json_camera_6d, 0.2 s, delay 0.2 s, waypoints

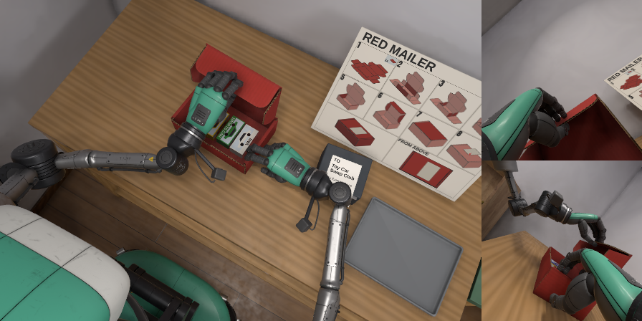R 43 7 951, -54 -9 84, -62 -63 -47, 45, tips 15 17 124, 24 76 125, 7 79 126, -10 40 66, -22 39 60. L -10 -165 863, 51 -56 65, -25 63 74, 10, tips 14 -36 122, 19 -60 124, 0 -63 126, -13 -59 122, -28 -66 109. Base. Camera 960, 2 -34 -94
{"right": {"position": [0.043, 0.007, 0.951], "rotation": [-0.568, 0.773, -0.283, -0.620, -0.628, -0.470], "gripper": 0.045, "thumb": [0.015, 0.017, 0.124], "index": [0.024, 0.076, 0.125], "middle": [0.007, 0.079, 0.126], "ring": [-0.010, 0.040, 0.066], "little": [-0.022, 0.039, 0.060]}, "left": {"position": [-0.010, -0.165, 0.863], "rotation": [0.825, 0.536, -0.181, -0.247, 0.628, 0.738], "gripper": 0.010, "thumb": [0.014, -0.036, 0.122], "index": [0.019, -0.060, 0.124], "middle": [0.000, -0.063, 0.126], "ring": [-0.013, -0.059, 0.122], "little": [-0.028, -0.066, 0.109]}, "base": [0.000, 0.000, 0.000]}

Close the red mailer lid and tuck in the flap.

{"right": {"position": [0.043, 0.013, 0.969], "rotation": [-0.567, 0.771, -0.291, -0.638, -0.634, -0.436], "gripper": 0.030, "thumb": [0.015, 0.017, 0.124], "index": [0.022, 0.054, 0.120], "middle": [0.006, 0.074, 0.125], "ring": [-0.010, 0.040, 0.065], "little": [-0.021, 0.039, 0.060]}, "left": {"position": [-0.007, -0.166, 0.877], "rotation": [0.827, 0.533, -0.179, -0.250, 0.634, 0.731], "gripper": 0.027, "thumb": [0.015, -0.028, 0.124], "index": [0.022, -0.074, 0.125], "middle": [0.004, -0.067, 0.124], "ring": [-0.012, -0.066, 0.121], "little": [-0.028, -0.068, 0.109]}, "base": [0.000, 0.000, 0.000]}
